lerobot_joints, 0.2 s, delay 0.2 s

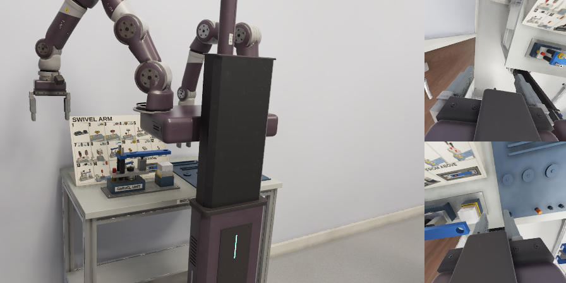R joints -24 9 64 92 2 15 21, 326 -67 165, -1 1 -100, 0 -100 -1, 36. L joints 54 28 -4 122 0 33 -53, 268 475 312, 0 0 -100, 0 -100 0, 94. Torso joints 855. Base. Camera -1060 650 551, 83 -52 -23, -51 -86 7
{"right_j1.pos": -23.9, "right_j2.pos": 9.4, "right_j3.pos": 63.9, "right_j4.pos": 91.8, "right_j5.pos": 2.4, "right_j6.pos": 14.9, "right_j7.pos": 21.4, "right_grip.pos": 38, "left_j1.pos": 53.8, "left_j2.pos": 28.1, "left_j3.pos": -3.8, "left_j4.pos": 121.9, "left_j5.pos": -0.5, "left_j6.pos": 33.5, "left_j7.pos": -53.4, "left_grip.pos": 100, "t1.pos": 854.9, "forward.pos": 0.0, "left.pos": 0.0, "turn_left.pos": 0.0}

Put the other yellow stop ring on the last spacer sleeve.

{"right_j1.pos": -4.3, "right_j2.pos": 11.6, "right_j3.pos": 69.2, "right_j4.pos": 90.4, "right_j5.pos": -0.4, "right_j6.pos": 8.8, "right_j7.pos": 4.5, "right_grip.pos": 38, "left_j1.pos": 53.8, "left_j2.pos": 28.4, "left_j3.pos": -4.1, "left_j4.pos": 122.1, "left_j5.pos": -0.5, "left_j6.pos": 33.4, "left_j7.pos": -53.4, "left_grip.pos": 100, "t1.pos": 854.9, "forward.pos": 0.1, "left.pos": 0.1, "turn_left.pos": 0.0}
